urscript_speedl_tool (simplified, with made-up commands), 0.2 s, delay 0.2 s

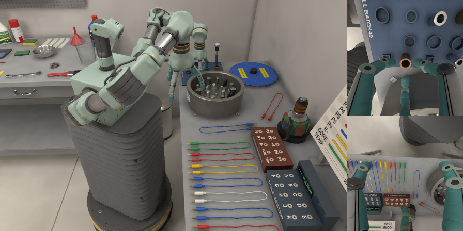R 15 544 853, 0 100 0, 45 0 89, 142, tips 0 -82 147, 71 41 147, -71 41 147. L 129 781 1392, 0 100 0, 84 0 54, 44, tips 0 30 146, 26 -15 146, -26 -15 146. Base. Camera 1707, -2 63 78, 100 2 0

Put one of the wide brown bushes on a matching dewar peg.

right: speedl(in_tool([0.000, 0.000, 0.000, 0.00, 0.00, 0.00]), a=5)
right: rq_move(0)
right: set_thumb([0.000, 0.000, 0.000])
right: set_index([0.000, 0.000, 0.000])
right: set_middle([0.000, 0.000, 0.000])
left: speedl(in_tool([0.000, -0.001, 0.044, 0.00, 0.00, 0.00]), a=5)
left: rq_move(176)
left: set_thumb([0.000, 0.000, 0.000])
left: set_index([0.000, 0.000, 0.000])
left: set_middle([0.000, 0.000, 0.000])
set_base([0.000, 0.000, 0.00])
